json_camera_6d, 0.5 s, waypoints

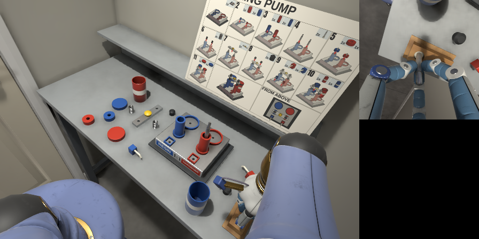R 160 228 503, -8 68 73, 68 -50 54, 6, tips 0 -12 145, 10 6 146, -8 5 146. Base. Camera 589, 8 -68 -73
{"arm": {"position": [0.160, 0.228, 0.503], "rotation": [-0.730, -0.540, 0.419, 0.678, -0.496, 0.543], "gripper": 0.006, "thumb": [0.000, -0.012, 0.145], "index": [0.010, 0.006, 0.146], "middle": [-0.008, 0.005, 0.146]}, "base": [0.000, 0.000, 0.000]}

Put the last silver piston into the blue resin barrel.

{"arm": {"position": [0.159, 0.135, 0.418], "rotation": [-0.730, -0.539, 0.419, 0.678, -0.496, 0.543], "gripper": 0.000, "thumb": [0.000, -0.001, 0.140], "index": [-0.004, -0.003, 0.137], "middle": [0.006, -0.003, 0.137]}, "base": [0.000, 0.000, 0.000]}
